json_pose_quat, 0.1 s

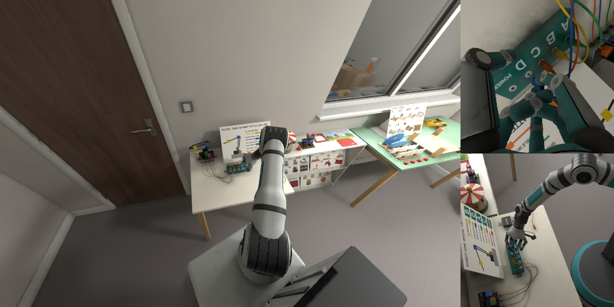R 634 -354 70, 53 22 -82, 83 -30 46, 46, tips 0 -61 146, 10 -6 147, -12 -18 91, -8 7 147, 14 5 119. Base. Camera 12 142 966, 60 -37 -71, -52 -86 0
{"arm": {"position": [0.634, -0.354, 0.070], "rotation": [0.081, 0.751, 0.587, 0.292], "gripper": 0.046, "thumb": [0.000, -0.061, 0.146], "index": [0.010, -0.006, 0.147], "middle": [-0.012, -0.018, 0.091], "ring": [-0.008, 0.007, 0.147], "little": [0.014, 0.005, 0.119]}, "base": [0.000, 0.000, 0.000]}

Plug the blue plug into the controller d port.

{"arm": {"position": [0.634, -0.355, 0.068], "gripper": 0.032, "index": [-0.001, 0.002, 0.139], "middle": [-0.012, -0.017, 0.094], "ring": [0.002, -0.003, 0.138], "little": [0.016, 0.006, 0.115]}}
